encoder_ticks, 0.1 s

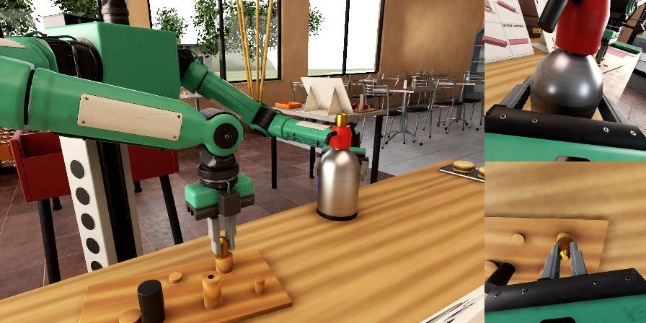R joints 90 59 -108 108 -95 73 87, 540 -324 62, 0 0 -100, 60 80 0, 17. L joints 51 22 -54 64 -49 59 -86, 700 -2 107, 1 -99 -14, -100 -1 0, 99. Torso joints 606. Camera 782 -759 370, -39 87 -29, 92 40 -4
3077,2715,820,3276,962,2881,3035,17,2628,2296,1431,2781,1490,2714,1070,99,606

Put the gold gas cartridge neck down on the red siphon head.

3109,2723,843,3291,991,2924,3028,11,2629,2296,1429,2780,1489,2714,1072,89,606
